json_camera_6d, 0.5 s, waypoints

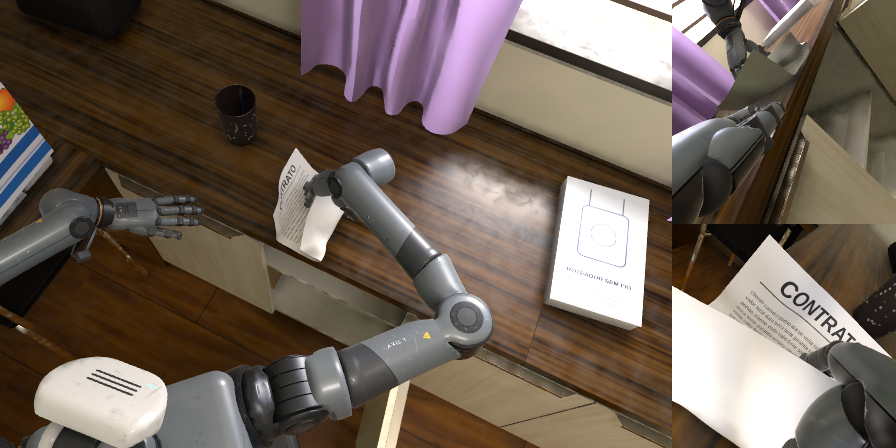R -10 -38 1237, 9 48 87, -90 -34 28, 96, tips 18 -13 122, 29 106 123, 6 107 124, -18 107 121. L -401 14 1199, 12 28 95, -96 28 3, 28, tips 58 -103 74, 33 -142 96, 6 -153 101, -22 -144 97. Camera 1883, 5 -43 -90
{"right": {"position": [-0.010, -0.038, 1.237], "rotation": [-0.434, 0.810, -0.395, -0.896, -0.342, 0.283], "gripper": 0.096, "thumb": [0.018, -0.013, 0.122], "index": [0.029, 0.106, 0.123], "middle": [0.006, 0.107, 0.124], "ring": [-0.018, 0.107, 0.121]}, "left": {"position": [-0.401, 0.014, 1.199], "rotation": [0.253, 0.918, -0.305, -0.961, 0.276, 0.034], "gripper": 0.028, "thumb": [0.058, -0.103, 0.074], "index": [0.033, -0.142, 0.096], "middle": [0.006, -0.153, 0.101], "ring": [-0.022, -0.144, 0.097]}}

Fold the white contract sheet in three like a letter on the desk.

{"right": {"position": [-0.023, 0.019, 1.215], "rotation": [-0.532, 0.755, -0.383, -0.841, -0.416, 0.346], "gripper": 0.096, "thumb": [0.018, -0.013, 0.122], "index": [0.029, 0.106, 0.124], "middle": [0.006, 0.107, 0.126], "ring": [-0.018, 0.107, 0.121]}, "left": {"position": [-0.401, 0.014, 1.199], "rotation": [0.252, 0.918, -0.305, -0.961, 0.276, 0.034], "gripper": 0.028, "thumb": [0.058, -0.103, 0.073], "index": [0.033, -0.142, 0.096], "middle": [0.006, -0.153, 0.102], "ring": [-0.022, -0.144, 0.097]}}
